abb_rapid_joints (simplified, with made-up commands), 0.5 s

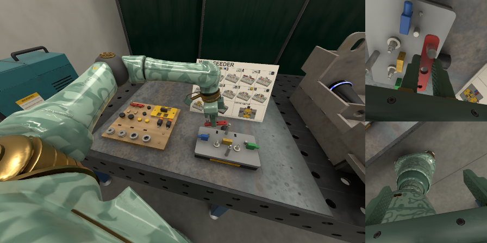R joints 136 50 -88 123 -98 126 -147, 335 -194 333, 0 0 -100, 0 -100 0, 110. L joints 103 41 -98 98 119 -83 13, 532 153 127, 11 -24 -96, 92 39 1, 19. Torso joints 304. Base. Head 35 44. Camera 147 47 493, 59 41 -70, 57 -82 0
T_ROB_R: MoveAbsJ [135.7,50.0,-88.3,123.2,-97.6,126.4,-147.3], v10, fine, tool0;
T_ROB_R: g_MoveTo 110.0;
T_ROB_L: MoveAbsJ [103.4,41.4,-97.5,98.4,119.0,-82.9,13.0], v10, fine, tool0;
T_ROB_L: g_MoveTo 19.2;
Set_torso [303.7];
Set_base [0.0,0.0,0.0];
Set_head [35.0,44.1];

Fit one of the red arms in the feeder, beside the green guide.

T_ROB_R: MoveAbsJ [135.7,50.0,-88.3,123.3,-97.6,126.3,-147.3], v10, fine, tool0;
T_ROB_L: MoveAbsJ [106.5,14.1,-101.8,75.2,129.3,-96.4,20.3], v300, fine, tool0;
T_ROB_L: g_MoveTo 9.7;
